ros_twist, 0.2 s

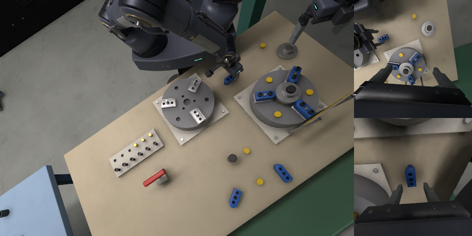R 236 200 64, -13 25 -96, -89 -46 0, 56. L 302 401 293, 0 0 -100, 0 100 0, 110. Base. Camera 638 22 763, -31 -14 -94, 13 97 -19

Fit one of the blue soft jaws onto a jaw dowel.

right_twist: {linear: {x: 0.018, y: 0.004, z: -0.080}, angular: {x: 0.00, y: 0.00, z: 0.00}}
right_gripper: {position: 0.056}
left_twist: {linear: {x: 0.000, y: 0.000, z: 0.000}, angular: {x: 0.00, y: 0.00, z: 0.00}}
left_gripper: {position: 0.110}
cmd_vel: {linear: {x: 0.000, y: 0.000}, angular: {z: 0.00}}
